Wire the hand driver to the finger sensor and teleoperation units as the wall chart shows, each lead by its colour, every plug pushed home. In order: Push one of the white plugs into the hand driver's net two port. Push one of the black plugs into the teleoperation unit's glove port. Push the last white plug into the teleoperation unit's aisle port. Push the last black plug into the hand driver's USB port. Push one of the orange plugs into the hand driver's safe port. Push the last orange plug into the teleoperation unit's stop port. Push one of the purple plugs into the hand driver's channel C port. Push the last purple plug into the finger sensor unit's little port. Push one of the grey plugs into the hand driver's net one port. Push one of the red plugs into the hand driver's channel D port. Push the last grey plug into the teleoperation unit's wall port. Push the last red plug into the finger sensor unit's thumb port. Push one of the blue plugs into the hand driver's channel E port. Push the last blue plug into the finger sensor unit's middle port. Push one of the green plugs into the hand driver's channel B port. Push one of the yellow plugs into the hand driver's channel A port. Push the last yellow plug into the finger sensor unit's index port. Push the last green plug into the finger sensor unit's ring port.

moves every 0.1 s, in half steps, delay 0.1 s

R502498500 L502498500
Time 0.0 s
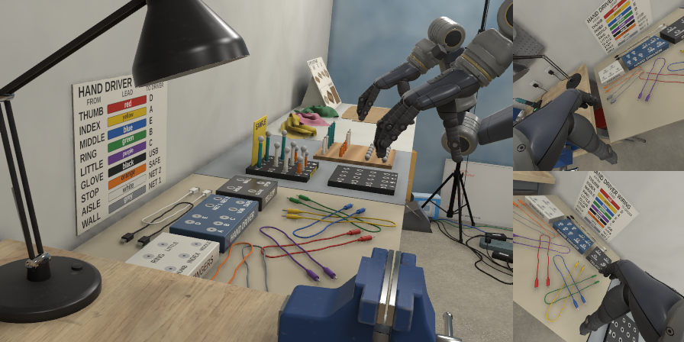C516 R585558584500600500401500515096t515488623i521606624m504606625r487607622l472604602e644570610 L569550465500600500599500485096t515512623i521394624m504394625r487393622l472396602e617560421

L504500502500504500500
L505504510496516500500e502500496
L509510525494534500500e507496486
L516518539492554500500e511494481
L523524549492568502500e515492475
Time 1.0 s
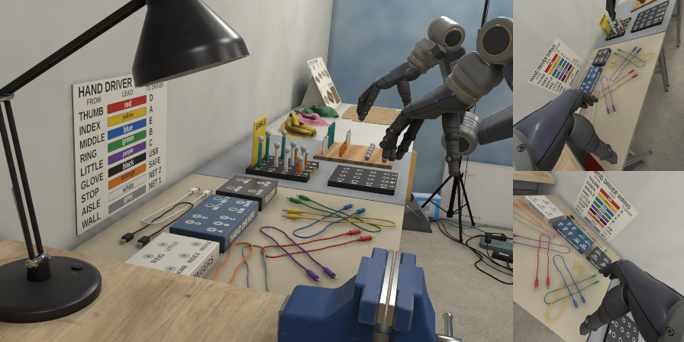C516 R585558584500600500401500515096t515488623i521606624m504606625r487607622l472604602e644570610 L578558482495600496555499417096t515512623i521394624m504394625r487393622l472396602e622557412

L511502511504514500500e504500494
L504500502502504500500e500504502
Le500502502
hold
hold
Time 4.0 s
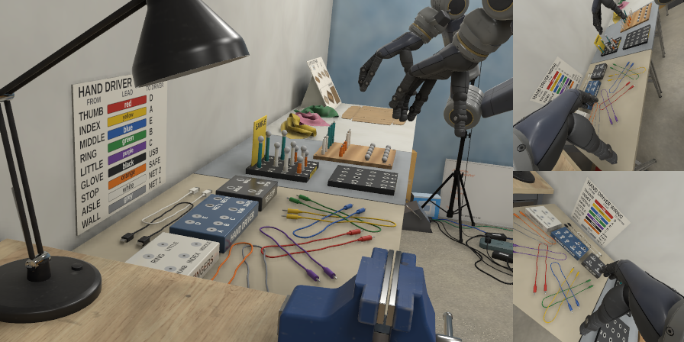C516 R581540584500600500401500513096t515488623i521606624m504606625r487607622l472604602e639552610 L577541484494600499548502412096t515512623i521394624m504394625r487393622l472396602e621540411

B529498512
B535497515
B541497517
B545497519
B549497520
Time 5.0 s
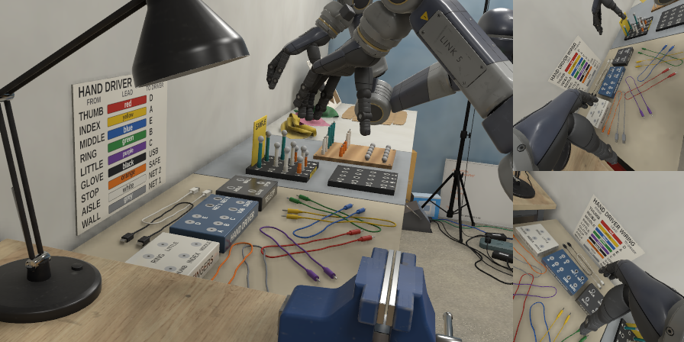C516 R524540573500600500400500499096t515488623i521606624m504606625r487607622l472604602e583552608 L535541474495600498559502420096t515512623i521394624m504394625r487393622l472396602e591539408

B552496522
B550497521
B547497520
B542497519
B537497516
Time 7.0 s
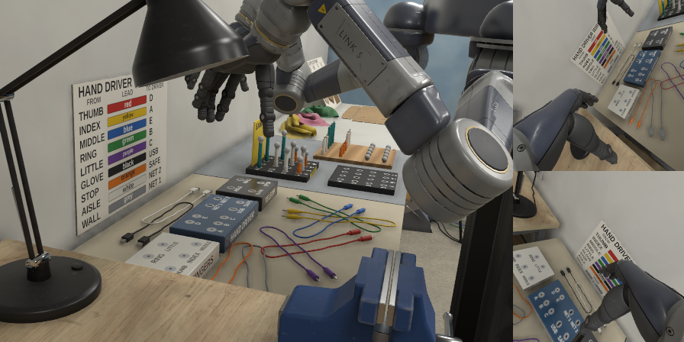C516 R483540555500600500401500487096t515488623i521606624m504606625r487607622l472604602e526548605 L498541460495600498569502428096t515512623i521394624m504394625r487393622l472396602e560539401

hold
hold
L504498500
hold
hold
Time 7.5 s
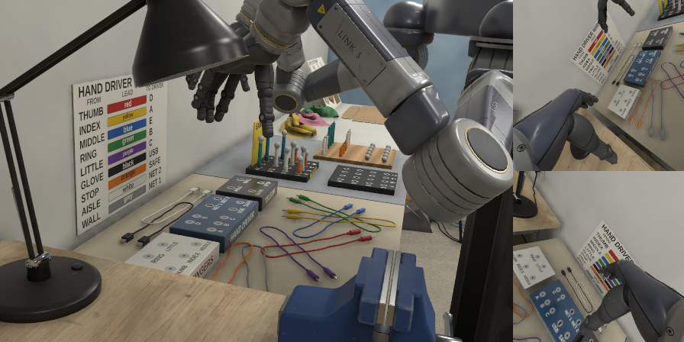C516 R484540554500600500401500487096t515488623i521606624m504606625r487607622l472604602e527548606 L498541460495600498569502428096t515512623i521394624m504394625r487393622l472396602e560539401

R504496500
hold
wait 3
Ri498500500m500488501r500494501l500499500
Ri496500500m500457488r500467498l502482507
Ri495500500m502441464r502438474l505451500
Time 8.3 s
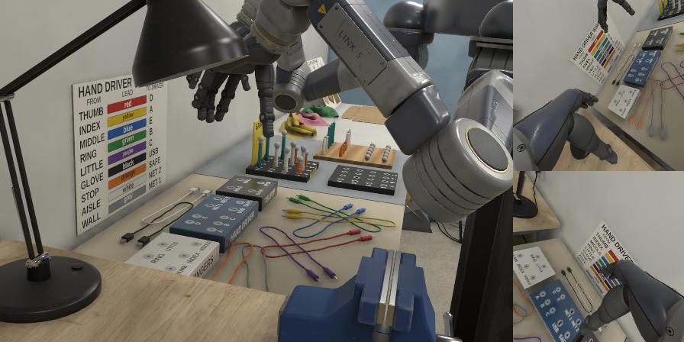C516 R484540554500600500401500487096t515488623i521606624m504604626r487606622l472604602e526547606 L498541460495600498569502428096t515512623i521394624m504394625r487393622l472396602e560539401

Rm502455454r502444453l507437475
Ri498500500m502480465r503468452l505456455
Rl503483458
Rm500498493r500499490l500499479
Rm500499495l501500496
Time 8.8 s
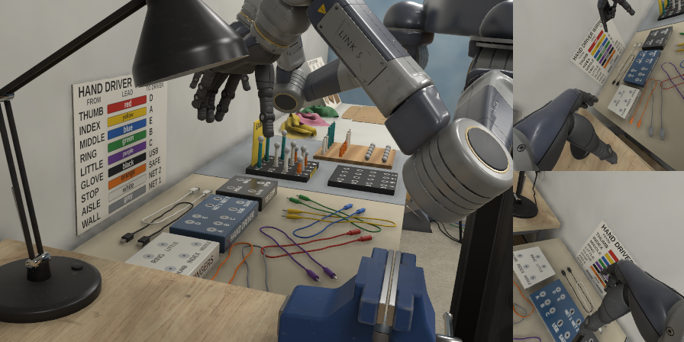C516 R484540554500600500401500487072t515488623i516605624m506544578r490539571l478538564e526547606 L498541460495600498569502428096t515512623i521394624m504394625r487393622l472396602e560539401

R502506508502502500500t500507501i500493501r500501496l501501498e507498512
R499520524506504500500t500512501i500489501e520496531
R493540548514508503500t500513501i500488501e539492554
R486562571522516503500t500513500i500487500l500500499e558478575
R483578587530520502500t500513500i500486500e564466578
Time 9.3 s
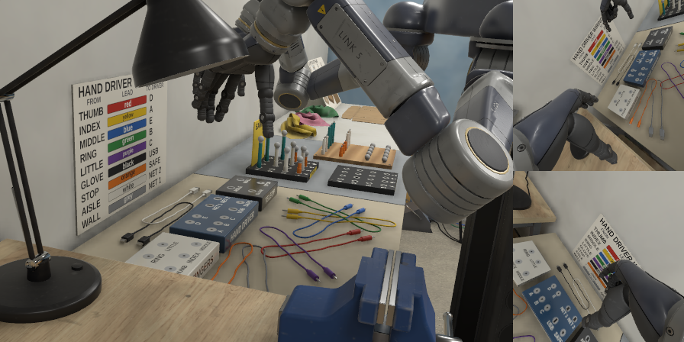C516 R483545560500600506400500490055t515499624i516595625m506543574r490540567l479539560e531546613 L498541459495600498569502428096t515512623i521394624m504394625r487393622l472396602e560540401

R483584593534522500500t500513500i500487500e553478555
R483584593536524500500t500513500i500487500e537500526
R481584591538526498500t500511500i500488500e523510513
R479588591538526496500t500509500i500488500e512512503
R479590589538526494500t500508500i500496500e504514498
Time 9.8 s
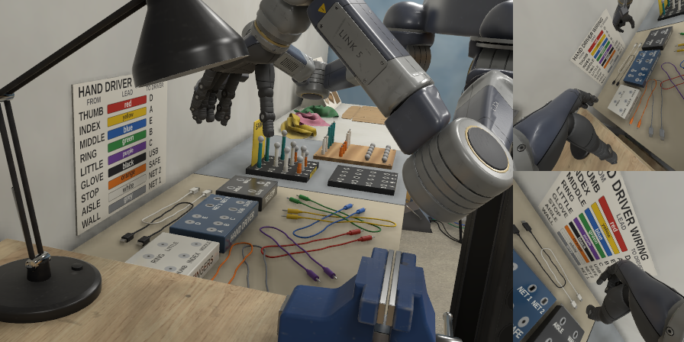C516 R477570589507591540401500515024t515519624i516572625m506543574r490540567l479539560e545544626 L498541460495600498569502428096t515512623i521394624m504394625r487393622l472396602e560539401

R482594581536524492500t500507500i499496500e493514490
R484606569532522492500t500503500e485524479
R487610551528520492500t500499500i500499500
R492610528522514493500t500506498i501492498m500501499r500500498l500500499
R498594508514508497500t500502500i500498500m500501500r500500499l501500500
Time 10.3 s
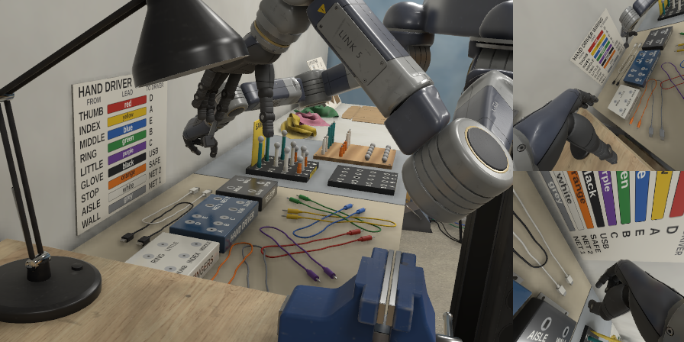C516 R473598609525574563407501536016t515525624i515568625m506543574r490540567l479539560e542551620 L498541460495600498569502428096t515512623i521394624m504394625r487393622l472396602e560539401

R500564500t500506499i500494499
R502534498t501512497i501489497m500500498r500501498l500500498
R502512498500500500500t500499500i500502500m500500501r500501500l500500501
R502502498i499506501r500500501l500500501
Rt499492502
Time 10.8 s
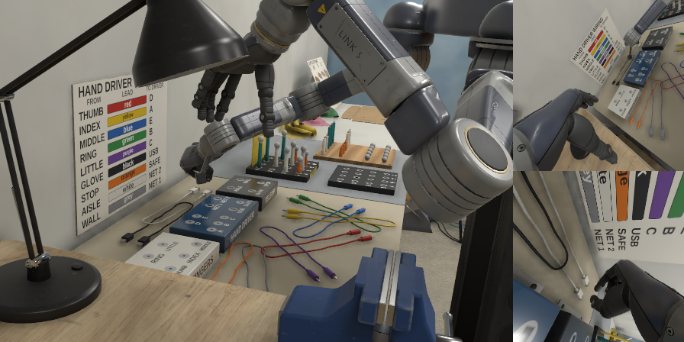C516 R472611610527571565408500538000t516535622i516558623m506544572r490540565l479539558e541556617 L498541460495600498569502428096t515512623i521394624m504394625r487393622l472396602e560539401

hold
hold
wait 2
R500500498
hold
hold
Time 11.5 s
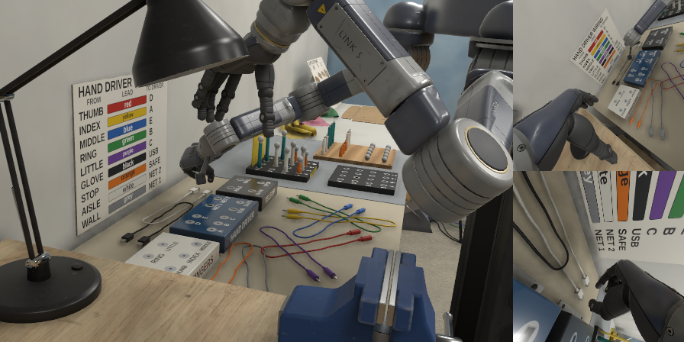C516 R472611610527571565408500538013t515527624i515566625m506544574r490540566l479539560e541556616 L498541460495600498569502428096t515512623i521394624m504394625r487393622l472396602e560539401

hold
R506512508500502502500
R507526514
R509538517500502500500
R509544517500502500500
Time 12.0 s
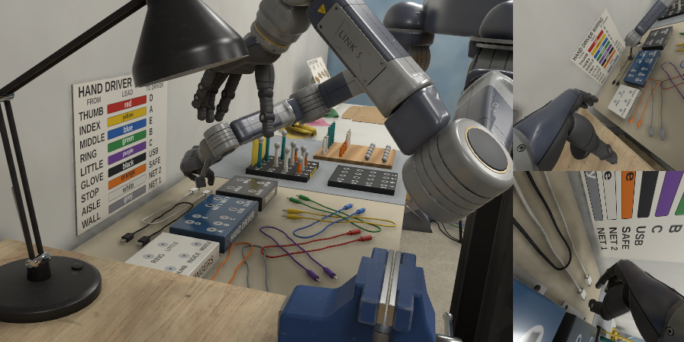C516 R473614611527571565408500539013t515527624i515566625m506544574r490540566l479539560e542557616 L498541460495600498569502428096t515512623i521394624m504394625r487393622l472396602e560539401

R507536512500502500500
R504520506
R502508500
R502502500
hold
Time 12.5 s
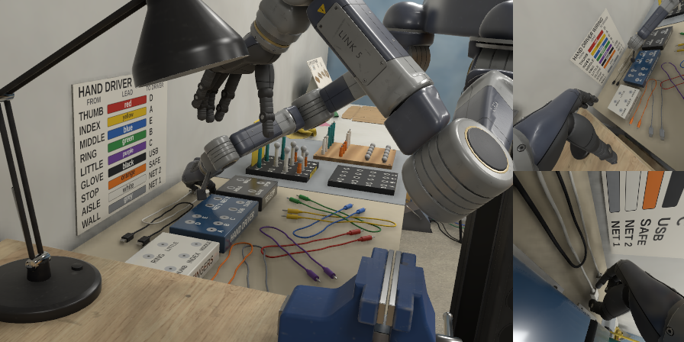C516 R474622614528571565408500540013t515527624i515566625m506544574r490540566l479539560e544560615 L498541460495600498569502428096t515512623i521394624m504394625r487393622l472396602e560539401

hold
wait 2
Rt500505500i500497500
hold
Ri500497500
Rt500504500i500496500
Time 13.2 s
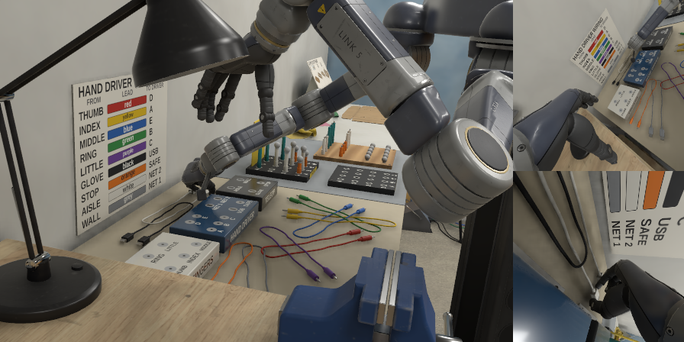C516 R474622614528571565408500540008t515531624i515564625m506544574r490540566l479539560e544561615 L498541460495600498569502428096t515512623i521394624m504394625r487393622l472396602e560539401

Rt500504500
Ri500496500
Rt500501499i500498499
Rt501506498i501494498m500500498r500500498l500500499
Rt502510497i502490497m500500497r500500497l500500497
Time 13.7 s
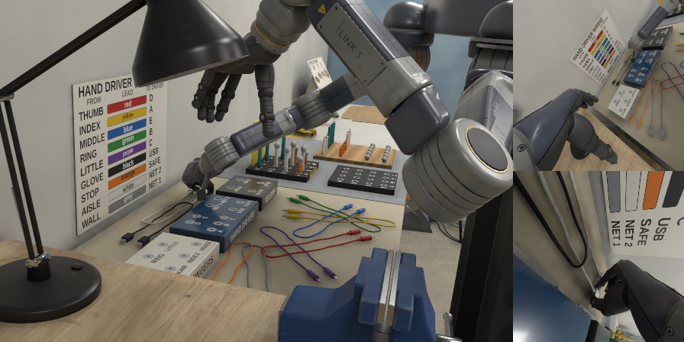C516 R474622614528571565408500540005t515533625i515562626m506544574r490540566l479539560e544561615 L498541460495600498569502428096t515512623i521394624m504394625r487393622l472396602e560539401

R504488498t501508498i501493498l501500497
R504472496t501505499i501496499m500500497r500500497
R504454494488500505500m500500497r500500497l501501498
R508440492465498514500m500500497l500500498e544482544
R510432495449496521500t500506498i500495498m500500497r500500497l500500498
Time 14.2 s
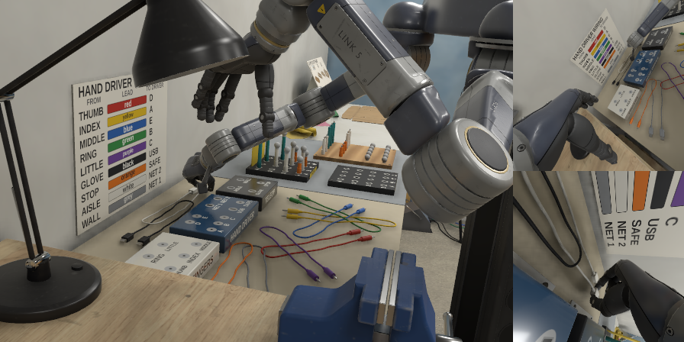C516 R474617613527574562408500540004t515534624i516561625m506544570r490540562l479540556e545559617 L498541460495600498569502428096t515512623i521394624m504394625r487393622l472396602e560539401

R510432495443496525500m500500497l500500498
R513440489441496525500t501507498i501493498m500500497r500501497l500501498
R515450481441496523500t501508498i501492498m500500497l500501498e579516518
R517460473441496523500t501510497i501490497m500500497r500501498l500501498e576522506
R518468467441496523500t501511497i501489497r500501498e577534492
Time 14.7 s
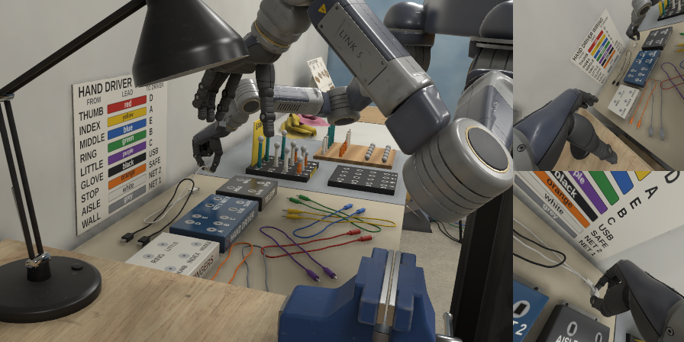C516 R477600607504599510407500536004t515534624i516561625m506544565r490541558l478541553e571561628 L498541460495600498569502428096t515512623i521394624m504394625r487393622l472396602e560539401

R520480461441496523500t501512496i502488496m500501498l500501499e573544478
R522490457441496521500r500501499l500501499e572550466
R525498453439496521500t501513496i502487496r500501499e569554454
R525506451439496521500e563556441
R520514457451496517500e547550442
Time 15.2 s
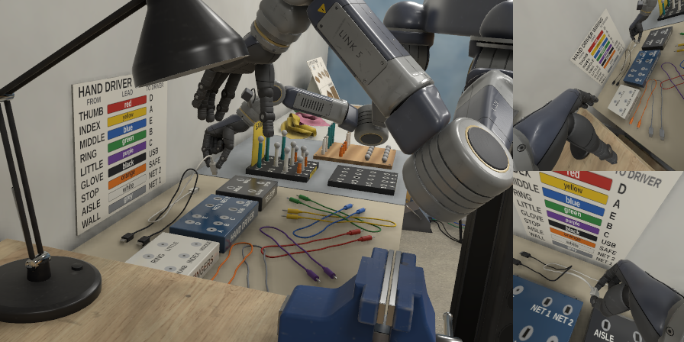C516 R482596593485587454405501532003t515535624i516560625m506545563r490542556l478542551e591575617 L498541460495600498569502428096t515512623i521394624m504394625r487393622l472396602e560539401

R514518467469498510500t502511497i502489497r499501499e528534455
R511518475482498505500t501506498i501493498e516524465
R509518478486498505500t501505499i501495498m500500501r500501500e498550424
R507522484488498503500r500500501l501499501e484566389
R507528490m500499502r500500502e481546409
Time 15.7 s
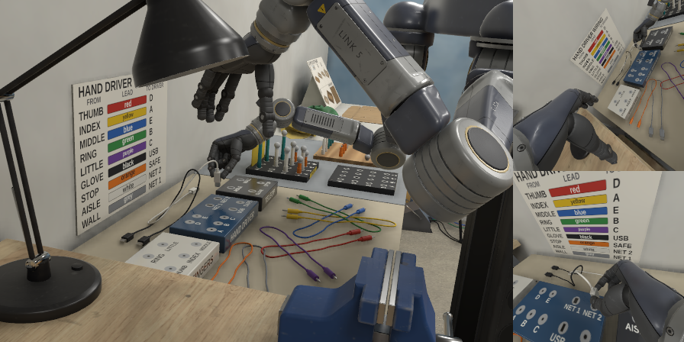C516 R484601585479571433405500530004t515534624i516561625m506545563r490543556l478542551e594588598 L498541460495600498569502428096t515512623i521394624m504394625r487393622l472396602e560539401

R504526496e489522451
Re497508484
hold
hold
hold
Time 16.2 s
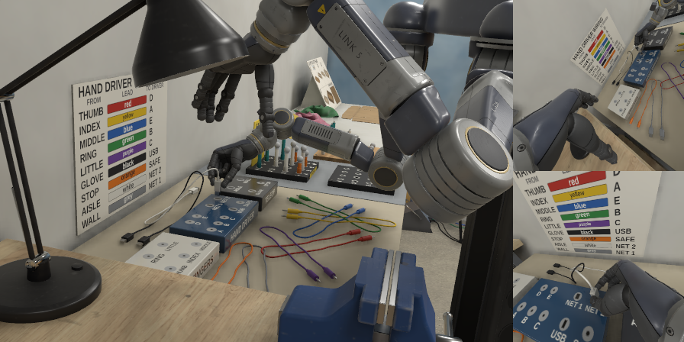C516 R485605584479571432404500529004t515534624i516561625m506544565r490543558l478541552e593591591 L498541460495600498569502428096t515512623i521394624m504394625r487393622l472396602e560539401

R504502500494500500500
R504506500490500499500e497504490
R504508502e493506486
R502508500e493506486
R502508500e493504488
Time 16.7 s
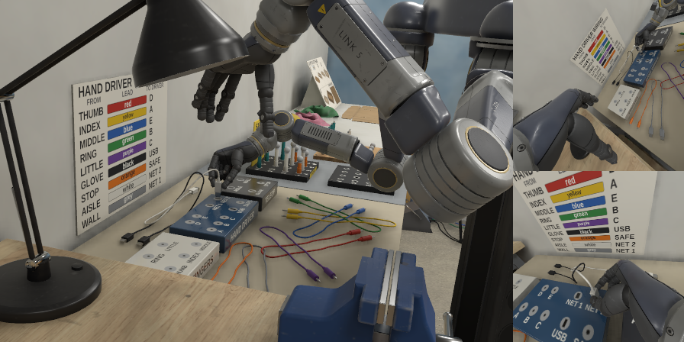C516 R485606584480568429404502530004t515534624i516561625m506544565r490543558l478541552e592592588 L498541460495600498569502428096t515512623i521394624m504394625r487393622l472396602e560539401

R502506498e493504488
R502504500e493504488
R502504500e495504490
Re496502496
hold
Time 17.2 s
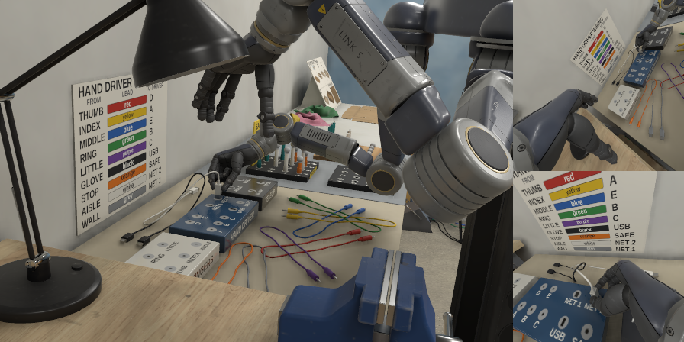C516 R485608584480568429404502529004t515534624i516561625m506544565r490543558l478541552e591593585 L498541460495600498569502428096t515512623i521394624m504394625r487393622l472396602e560539401

Rt500507498i500494499l500500501
Rt501508497i501492498
Rt501512496i502489497m500500499r500500499l500501500
Rt501519493i503481493
R502502500t501515495i502483494m500501499l500500499e494502494
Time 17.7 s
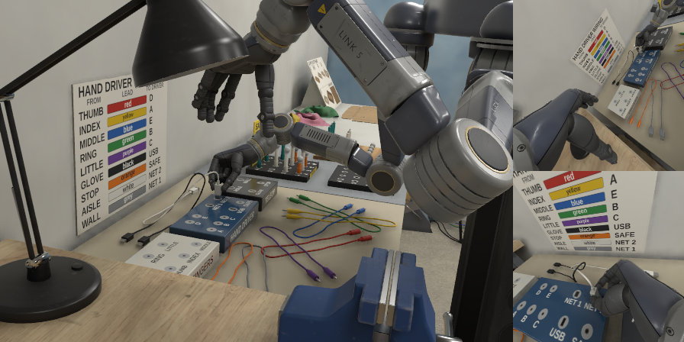C516 R485608584480568429404502529003t516535624i516561625m506544564r490543557l478541552e591593585 L498541460495600498569502428096t515512623i521394624m504394625r487393622l472396602e560539401

R502506500t501512497i502487496m500501499r500500499e493504486
R502512498t501515495i502485494l500500499e493502486
R502516498t501518494i503482493e495502486
R502518498t502521492i504479492e495504486
R504522498500500498500t501524490i504477490e495504484
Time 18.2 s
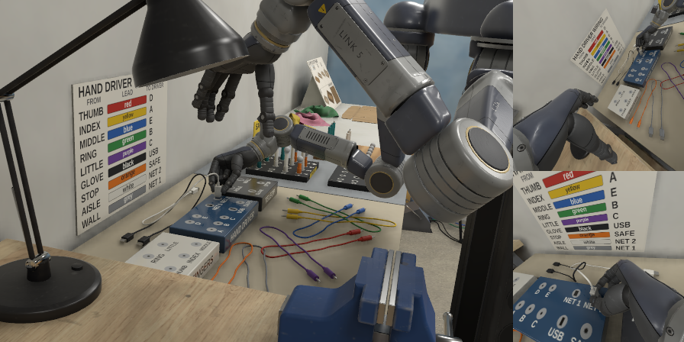C516 R485609584479567429405502530003t516535624i516560625m507545563r490543556l478542551e589594582 L498541460495600498569502428096t515512623i521394624m504394625r487393622l472396602e560539401

R506524498t501526489i505475489e495504484
R500520498t501527488i502473487e495502490
R496518498t500526488r500501499e494502496
R500520498t501527488e496502494
R502520498e497502488
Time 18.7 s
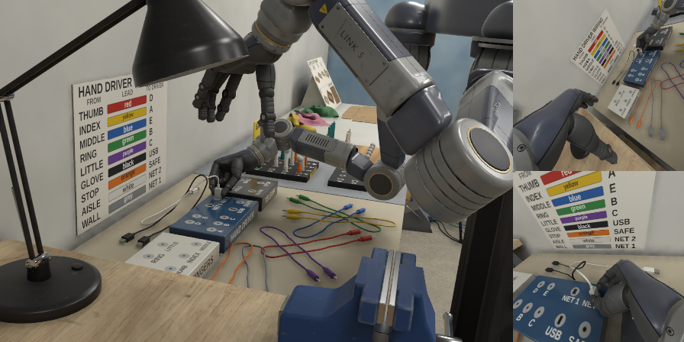C516 R485611584479567429405502530002t518535624i516560625m507545563r490543556l478542551e588594579 L498541459495600498569502428096t515512623i521394624m504394625r487393622l472396602e560539401

R502520498
hold
hold
R500510498
R500502498
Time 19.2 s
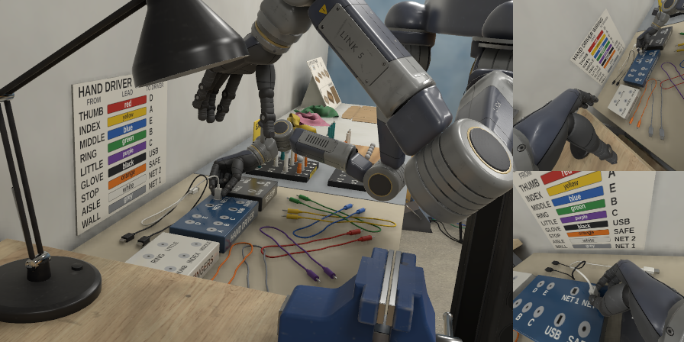C516 R485611584479567429405502530002t518535624i516560625m507545563r490543556l478542551e588594578 L498541459495600498569502428096t515512623i521394624m504394625r487393622l472396602e560540401

R500498498e494502496
R500496498e494502494
Re496500498
hold
R502498500
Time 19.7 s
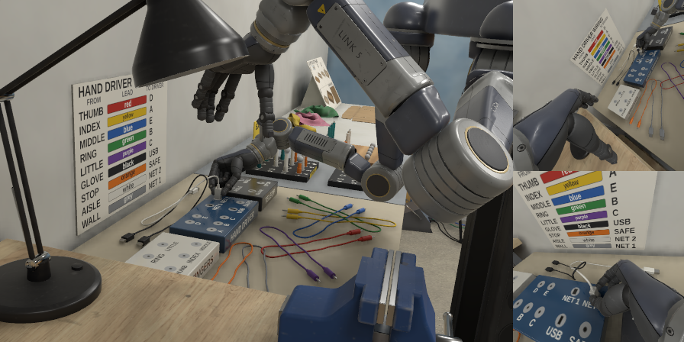C516 R485611584480568429405503530002t517535624i516560625m507545563r490543556l478542551e587595577 L498541460495600498569502428096t515512623i521394624m504394625r487393622l472396602e560539401

Rt502524490i504477490
Rt501516495i502485495
Rt500505498i500495498
Rt499499500i498500500
Rt500498500i500501500
Rt500497500i499502500
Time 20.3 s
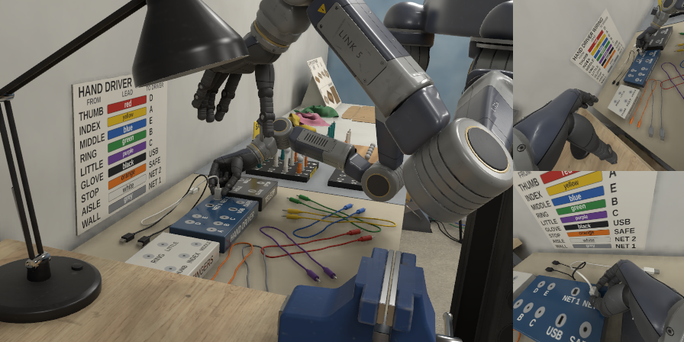C516 R485611584480568429405503530006t517533624i516562625m507545563r490543556l478542551e587595577 L498541460495600498569502428096t515512623i521394624m504394625r487393622l472396602e560539401

Rt500497500i499503500
Rt500497500
R502500500t500497500m500500502r500499502l500500501
Rt499497500m500501504r500496504l500500503
Ri500501500m500500505r500499505l500499504
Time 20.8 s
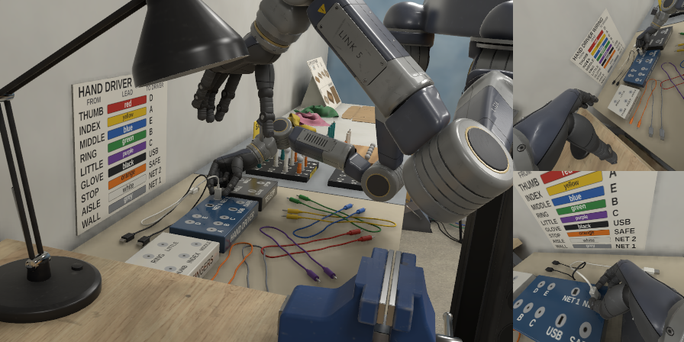C516 R485611584480568429405503530012t516529624i515565625m507545565r490542558l477542552e587595577 L498541460495600498569502428096t515512623i521394624m504394625r487393622l472396602e560539401

R502496502m500499508r500499503l501498506
R505482514r500501504
R509462527m500499504l501499502
R508426528m500500502r500501503l500500502
R501396514502500500500r500500502
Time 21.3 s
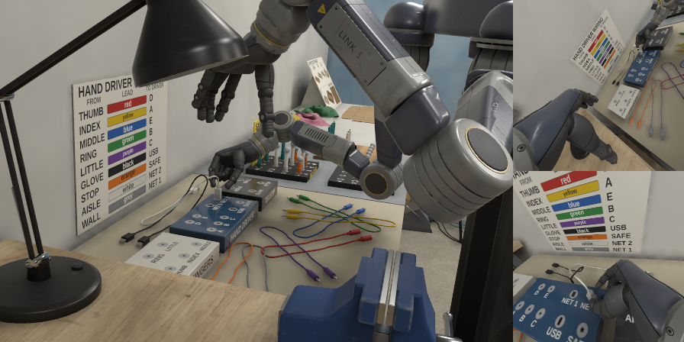C516 R486605587480568429405503530012t516528624i515566625m507544572r490541563l478540558e587594580 L498541460495600498569502428096t515512623i521394624m504394625r487393622l472396602e560539401

R477404473504500498500m500500502l500500501
R454432431506500498500r500499501l501500501
R439464405506502500500r500499501
R432488394506502500500l501499501e453486525
R432498392508502498500r500499501e440480527
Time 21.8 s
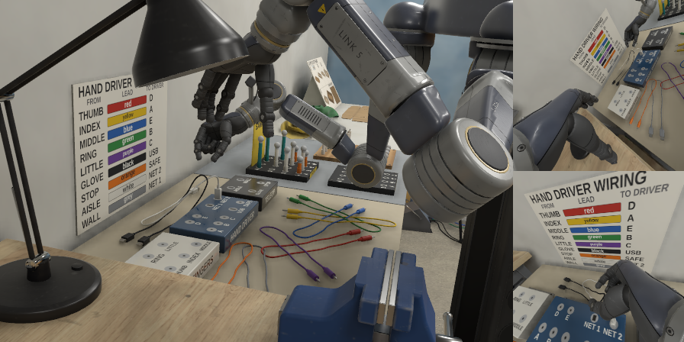C516 R475586573480571433405502530012t516528624i515566625m507544574r490541565l479540559e579591593 L498541460495600498569502428096t515512623i521394624m504394625r487393622l472396602e560539401

R432500394508502500500e427476518
R432500394508502500500
R432506396508502500500
R439534407508504500500
R450566423506504500500
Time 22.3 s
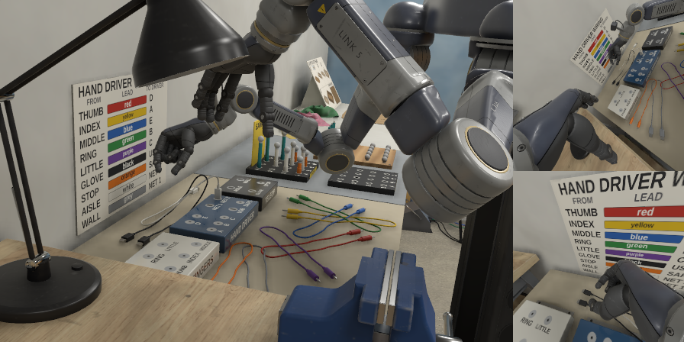C516 R454589541480577439405501532012t516528624i515566625m507544574r490540566l479539560e555583595 L498541460495600498569502428096t515512623i521394624m504394625r487393622l472396602e560539401

R471588452504502500500e485504475
R487596479504502500500e507512480
R496578494e513512485
R500550498
R500522500
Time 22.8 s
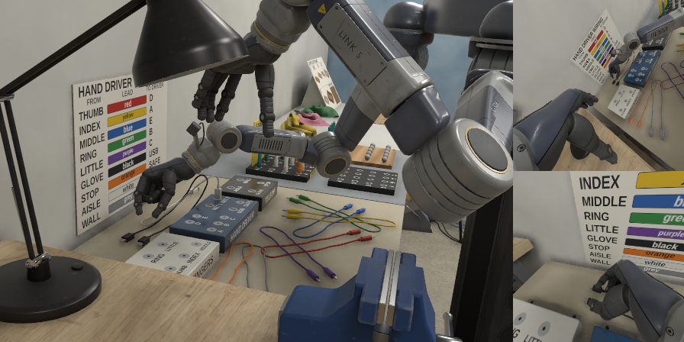C516 R449609534480579442405500533012t516528624i515566625m507544574r490540566l479539560e554585591 L498541460495600498569502428096t515512623i521394624m504394625r487393622l472396602e560539401

R502506502
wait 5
R502500502
hold
hold
hold
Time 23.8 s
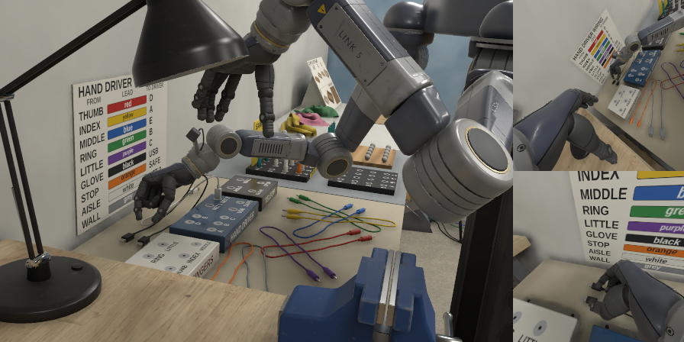C516 R449611534480579442406500533012t516528624i515566625m507544574r490540566l479539560e555585590 L498541460495600498569502428096t515512623i521394624m504394625r487393622l472396602e560539401

R502514498
R500530496
R500542494
R498546496
R500536496
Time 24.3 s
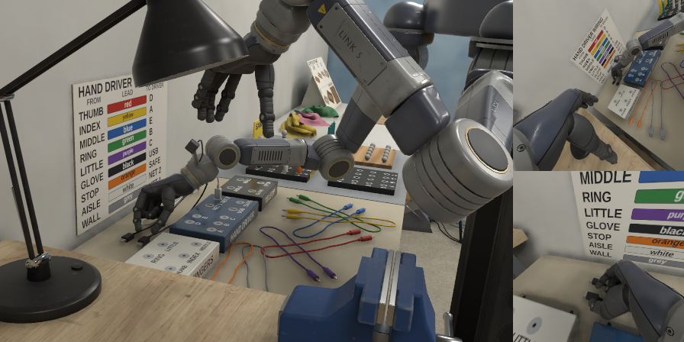C516 R449618533480579442406500533012t516528624i515566625m507544574r490540566l479539560e555586589 L498541460495600498569502428096t515512623i521394624m504394625r487393622l472396602e560539401

R500522496
hold
R504504500
Rt499499501
Ri499501500
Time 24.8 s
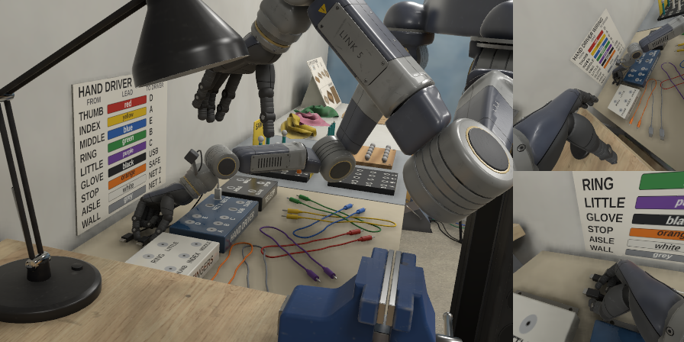C516 R449622532479579442406500533012t516528624i515566625m507544574r490540566l479539560e556586587 L498541460495600498569502428096t515512623i521394624m504394625r487393622l472396602e560539401

Rt499502500i500497500
Rt499504500i500496500
Rt499505500i500495500
Ri500495500
Rt498505500i500495500
Rt499505500i501494500
Rt499503499i501496499
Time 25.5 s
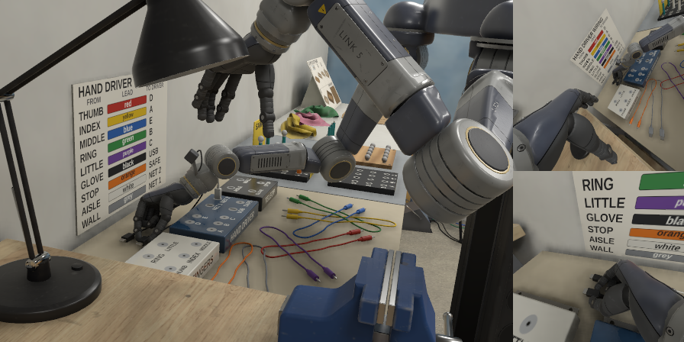C516 R449622532479579442406500533006t516532625i515561626m507544574r490540566l479539560e556586587 L498541460495600498569502428096t515512623i521394624m504394625r487393622l472396602e560539401

Rt499508497i501491497m500500498r500500499l500501498
R504494502t500513495i502486495m500500497r500500497l501500497
R504476504t500515495i502486495
R506438506506500498500t501512496i502488496m500500497r500500497l501500497e485490513
R510400509512500497500t500507498i501492497m500500497r500500497e469478522
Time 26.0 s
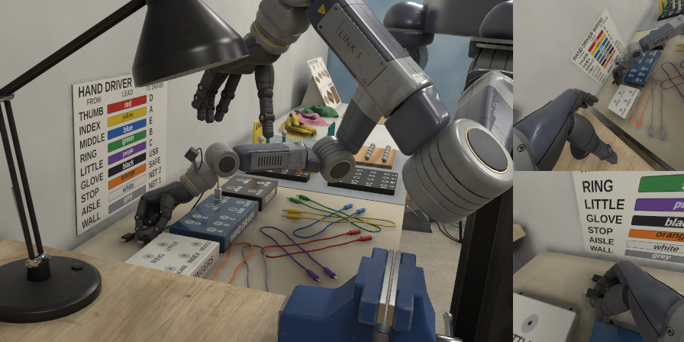C516 R449620532480579442406500533003t516534624i516560626m507544572r490540564l479539558e556586588 L498541459495600498569502428096t515512623i521394624m504394625r487393622l472396602e560539401

R511378511525498491500t500506498i501493497m500500497l500500497
R515368513539498486500t500508498i501492497m500500497r500500497l500500498
R532382530549498483500t501510497i502491497m500500497l500500498
R555412557555498481500t501512497i501489497m500500497r500501497l500501498e438434531
R574446578557498479500t502513496i502488496m500500497l500501498e464446536
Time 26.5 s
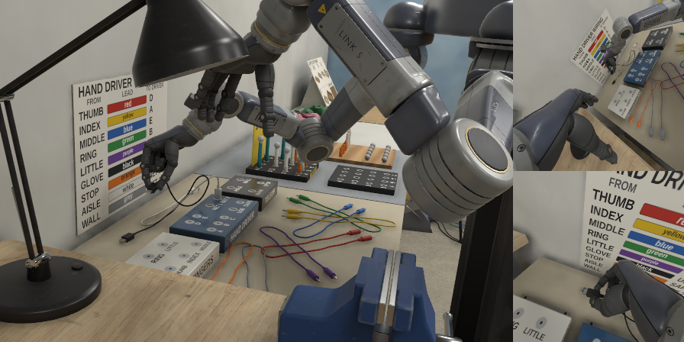C516 R453590538488593466405500532004t516533624i516559625m507544568r491540560l479539554e541575593 L498541460495600498569502428096t515512623i521394624m504394625r487393622l472396602e560539401

R583476591559498477500t501514495i502486495m500500497e488464537
R585494595561498477500m500500497r499501499l500501499e500474536
R585500595561498477500m500501498l500501499e506476538
R576502584555498481500t501514496e510480537
R562502567545500484500r500501499l500501499e510484531
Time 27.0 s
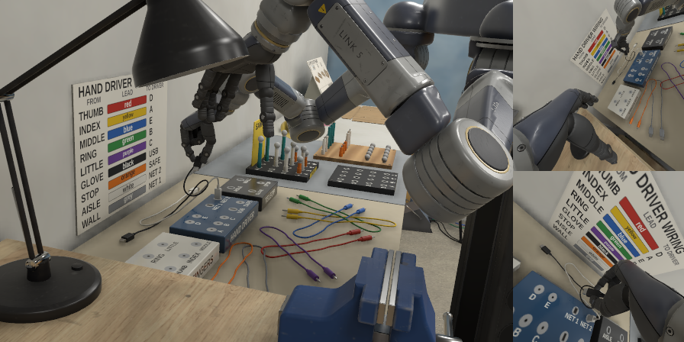C516 R478584566508596526405500531004t516534624i516559625m507545563r490541557l478541552e539565606 L498541460495600498569502428096t515512623i521394624m504394625r487393622l472396602e560539401

R551500557537500486500e496448546
R551500557537498488500e480388571
R568504576543498486500t502514495r500502499e480346575
R581514591547500483500e485346553
R577540586543502484500e485382521
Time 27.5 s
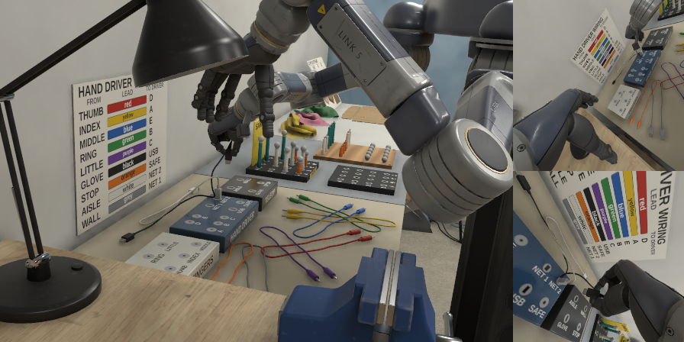C516 R494584587518577561404499529004t516534624i516559625m507545563r490543556l478542551e536536622 L498541460495600498569502428096t515512623i521394624m504394625r487393622l472396602e560540401

R564568570535502488500e478434495
R538584540518500493500e481492485
R513582515504500496500e489532483
R504560502
R502536500
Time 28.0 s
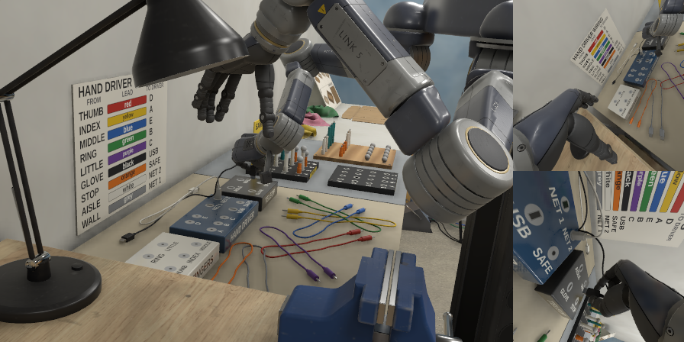C516 R505601600523561576404500529004t516534624i516559625m507545563r490543556l478542551e533531620 L498541460495600498569502428096t515512623i521394624m504394625r487393622l472396602e560539401

R502516498t501512496i502489496
R502504498500500500500t501507498i501493498
Rt501506499i501495499m499500501r500499501l500500501
hold
Ri501494498m500499502r500499502l501499501
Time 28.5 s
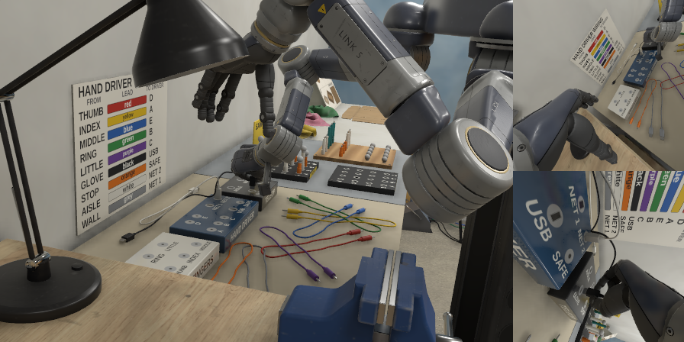C516 R505606600523561575404500529005t517533624i516560625m507545563r490543556l478542551e533534619 L498541460495600498569502428096t515512623i521394624m504394625r487393622l472396602e560539401

Rt500506498l501499501
R502500500502500500500
R502504500508500498500
R502506498508500498500
R502504500
